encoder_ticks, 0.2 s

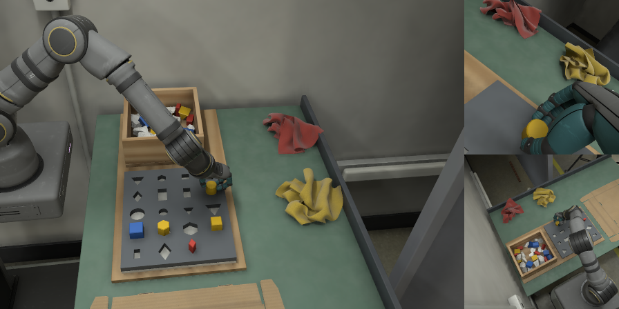R joints -9 43 -32 99 75 43 -65, 538 -52 56, -17 28 -94, 98 5 -17, 24, tips 13 20 105, 18 55 105, 3 58 106. Torso joints 505. Base. Camera 421 -851 897, 15 72 -67, 99 -16 5
1943,2537,1678,3174,2897,2532,1303,24,13,20,105,18,55,105,3,58,106,505,0,0,2048

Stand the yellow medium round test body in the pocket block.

1942,2537,1678,3174,2896,2532,1303,27,13,18,105,18,56,105,3,59,105,505,0,0,2048
